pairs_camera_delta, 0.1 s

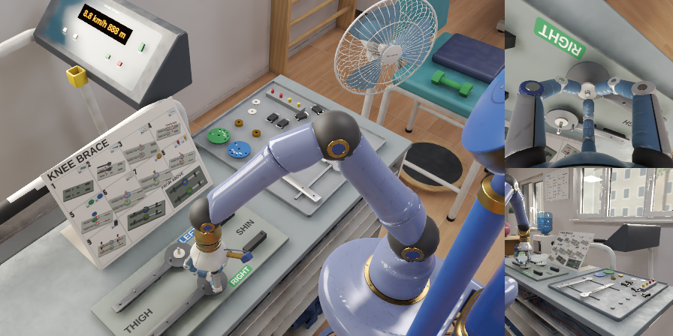R -102 275 1240, -1 69 72, -65 54 -53, 23, tips 0 -21 132, 16 9 132, -18 10 132. Base. Camera 1138, 1 -69 -72

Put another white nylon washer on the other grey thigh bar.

position x=+0 y=+0 z=+0 grip=+4 thumb thumb_x=+0 thumb_y=-3 thumb_z=+0 index index_x=+3 index_y=+1 index_z=+0 middle middle_x=-3 middle_y=+1 middle_z=+0 | base forward=+0 left=+0 turn_left=+0.0
